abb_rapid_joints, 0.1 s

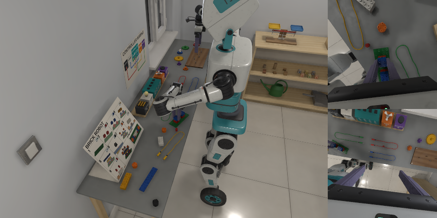R joints 94 96 -65 128 -72 112 -145, 270 -410 1096, 0 0 -100, 0 -100 0, 128. L joints 71 20 -107 108 65 -75 -18, 323 39 779, 0 0 -100, 92 -39 0, 31. Torso joints 402. Base. Camera 66 1166 1897, 22 -71 -67, -96 -27 -3
T_ROB_R: MoveAbsJ [94.0,96.4,-65.5,127.6,-71.9,112.4,-145.3], vmax, fine, tool0;
T_ROB_R: g_MoveTo 128.0;
T_ROB_L: MoveAbsJ [70.9,19.7,-106.6,108.5,65.0,-74.9,-18.0], vmax, fine, tool0;
T_ROB_L: g_MoveTo 30.6;
Set_torso [402.0];
Set_base [0.0,0.0,0.0];

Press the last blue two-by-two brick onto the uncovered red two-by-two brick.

T_ROB_R: MoveAbsJ [93.9,96.3,-65.5,127.4,-72.0,112.4,-145.3], vmax, fine, tool0;
T_ROB_L: MoveAbsJ [70.2,19.5,-107.1,107.5,64.4,-74.3,-18.4], vmax, fine, tool0;
T_ROB_L: g_MoveTo 0.1;
Set_base [0.1,-0.1,0.0];
